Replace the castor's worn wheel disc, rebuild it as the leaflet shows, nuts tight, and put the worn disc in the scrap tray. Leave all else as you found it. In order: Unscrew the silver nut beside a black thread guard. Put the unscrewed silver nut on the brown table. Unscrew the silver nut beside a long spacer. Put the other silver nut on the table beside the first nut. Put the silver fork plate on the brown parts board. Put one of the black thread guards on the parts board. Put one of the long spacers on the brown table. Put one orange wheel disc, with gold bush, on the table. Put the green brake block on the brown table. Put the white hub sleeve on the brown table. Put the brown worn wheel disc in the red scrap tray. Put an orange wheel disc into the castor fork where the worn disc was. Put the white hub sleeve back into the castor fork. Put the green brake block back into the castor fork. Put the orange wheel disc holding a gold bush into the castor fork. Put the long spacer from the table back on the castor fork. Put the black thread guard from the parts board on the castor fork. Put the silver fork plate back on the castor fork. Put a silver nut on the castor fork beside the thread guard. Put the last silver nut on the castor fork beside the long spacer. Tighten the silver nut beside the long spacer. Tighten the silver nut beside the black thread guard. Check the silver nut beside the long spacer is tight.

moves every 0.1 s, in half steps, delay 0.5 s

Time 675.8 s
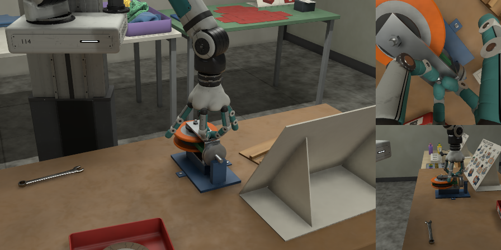C526 R515639512500600500529500404009t500488633i589471645m508509632r494511632l401468641e455504553

R496504499500520500500
R496504499500520500500
R496504501500520500500
R496504501500520500500
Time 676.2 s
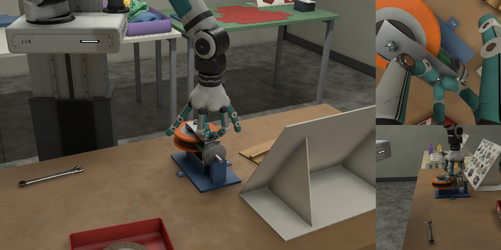C526 R515639512500600500516500401009t500488633i589471645m508509632r493511632l401468641e455504553

R496504501500520500500t501514488m488496493r503486491
R496504501500520500500
R496504501500520500500
R496504501500520500500
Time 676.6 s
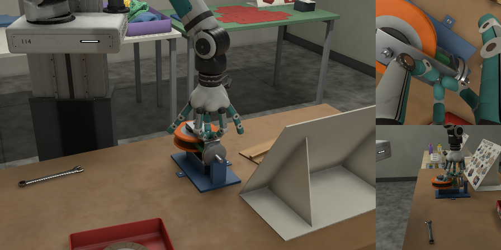C526 R515639512500600500502500400009t500488633i589471645m509509632r493511632l401468641e456504553

R496504501500520500500
R496504501500520500500t501514488m487497493r503485490
R496504501500518500500t501514488
R496504501500512500500t501514488m486498493
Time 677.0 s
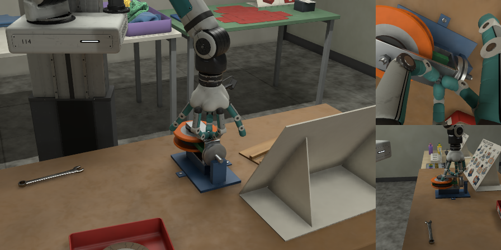C526 R516639512500600500488500401009t500488632i589471645m509508632r493511633l401468641e456504553

R496504501500508500500t501514488
R498498502500498500500t501514488r503485489
Rt501514488m491495494
Rt501514488m493493494r506487489
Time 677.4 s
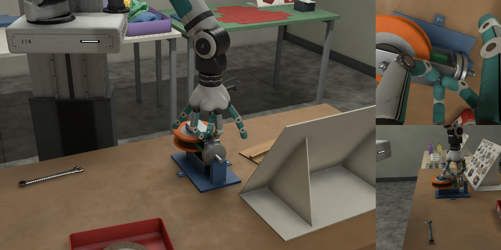C526 R516639512500600500475500403009t500489632i589471645m509508632r493511633l401468641e456504553

Rt501514488m494493495
hold
R498500502500502500500t501515487m494492494r507487489
R498500502500506500500t501515486m495491493
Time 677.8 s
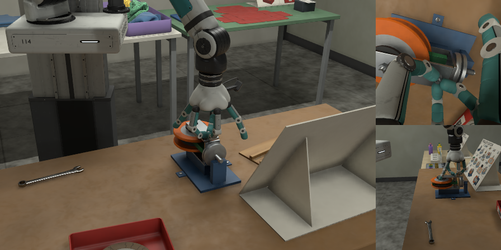C526 R516639512500600500475500403009t500489632i589471645m503512632r490510633l401468641e455504553

R498502502500508498500t501515486r507487488
R498502502500510498500t501515486
R498504502500510500500
R498504502500512500500
R498504500500512500500
R498504500500512500500
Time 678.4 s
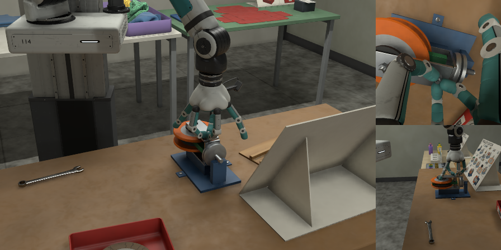C526 R516639512500600500472500404009t500488633i589471645m504512633r490510633l401468641e455504553

R500504500500512500500
R500504502500512500500
R500506502500510500500m494490493r507487489
hold
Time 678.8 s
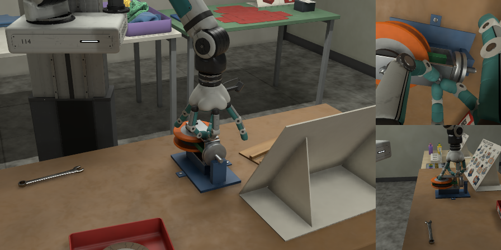C526 R516639512500600500465500406009t500488632i589471645m505512633r491510632l401468641e455504553

hold
R500504502t500513489m495491494r506488491
Rt500506496m498496498r503495497l499500500
R498502502t500499500m499500500r500499500
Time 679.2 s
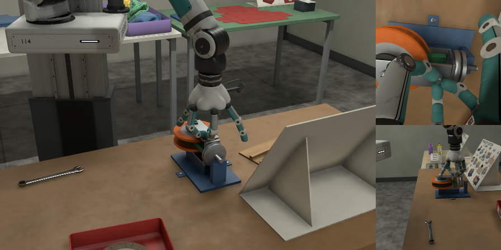C526 R516639512500600499458500409009t500489632i589471645m505512633r491510632l401468641e455504553

Rm500501500r500501500
R500500500t500499500m501501500r499501500
Rt500499500m501501500r500502500l501500501
R500496502t500497500m502502500r499503500l500500501
R498494502t500493500i506498497m505505500r497506500l497499498
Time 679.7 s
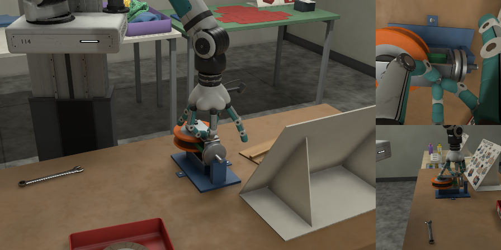C526 R515639512500600499457500410009t500488632i589471645m506512633r491510632l401468641e455504553

R498490502t500492500i513496492m506505500r496507500l493498495
R498486502t500495500i516495489m504503500r498504500l495498496
R500480502i515495489l492497493
R500476502t500499500i510497492m502501500r500501500l493497494
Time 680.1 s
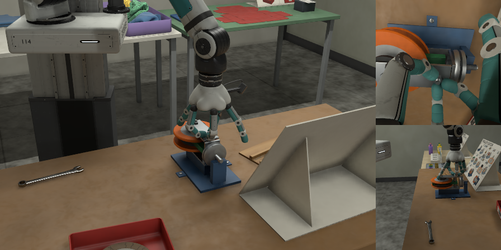C526 R516639512500600500457500410013t500486633i589471645m506513633r490512632l401468640e455504553

R498468500t500495500i507498495m504503500r498504500l493498494
R496460499t500498500i504499496m502501500r499501500l493498494
R498454502t500496500m502503500r498503500l496499496
R499450506t500499500i501499499m501501500l496499496
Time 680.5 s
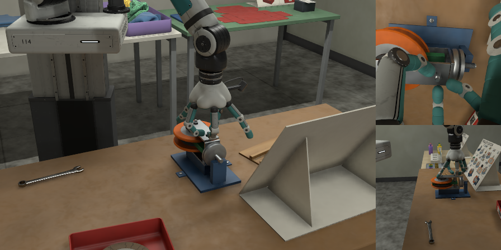C526 R516636512500600500457500410026t500479633i605466635m512518633r487517632l396466637e455503554

R495444509t500496500m503504500r497504500
R490440515t500493501i501500500m504506501r496506501
R485440520t500490505m506508505r494508505
R484442524t500489509m506509509r494509509
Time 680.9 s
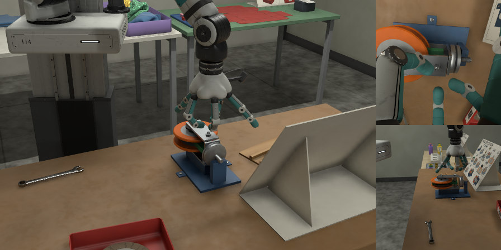C526 R516629511500600500457500410032t500475633i611464630m514519633r486519632l389464631e452499556

R482448528t500490510m505507509r495507509
R478452529t500490508m507509508r494509509
R476458529t500490505m507509505r493509506
R478464529t500490502m507510503r493510503
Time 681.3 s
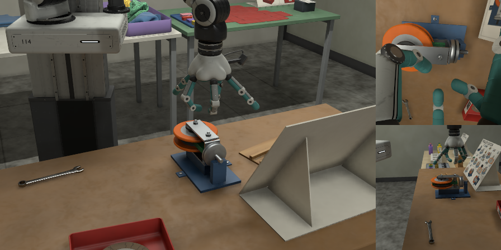C526 R514617514500600499457500410048t500468634i613463629m519525634r481526634l387464629e447491560

R484470526t500490500m507509501r493509501
R489474523t500489500m507509500r493509500
R492480517t500488500m507509500r493509500
R494486513t500488500m507510500r493509500
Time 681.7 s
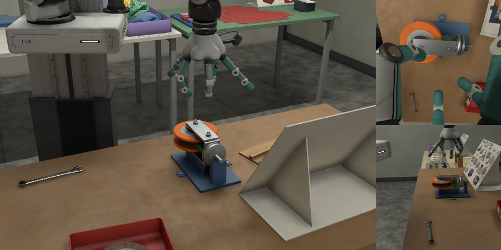C526 R510606520500600499457500410075t500454646i613464629m527537645r473537646l387464629e440484566

R495492507t500489500m507510500r493510500
Rt500489500m506510500r493510500
Rt500489500m506509500r494509500
Rt500489500m506509500r494509500
